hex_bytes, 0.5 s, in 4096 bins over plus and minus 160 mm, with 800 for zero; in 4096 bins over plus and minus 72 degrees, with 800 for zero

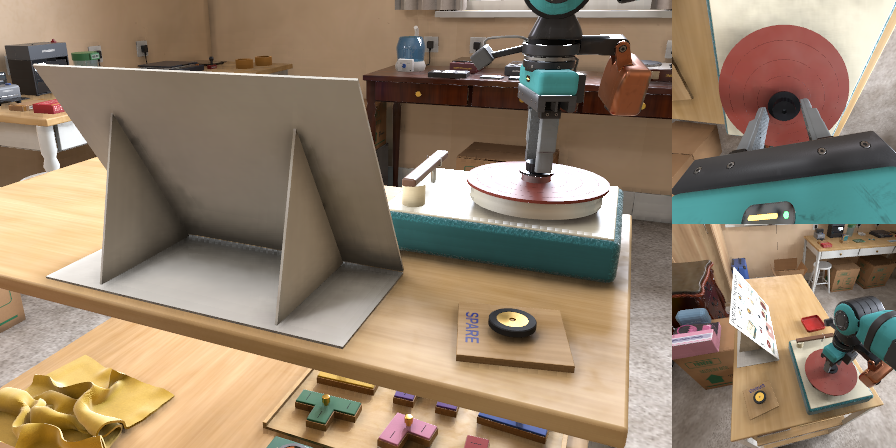R 273 217 805, 0 100 0, 6 0 100, 46. Camera 341, -1 36 93, 100 2 0

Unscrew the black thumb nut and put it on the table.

8088048108037FC800F2C
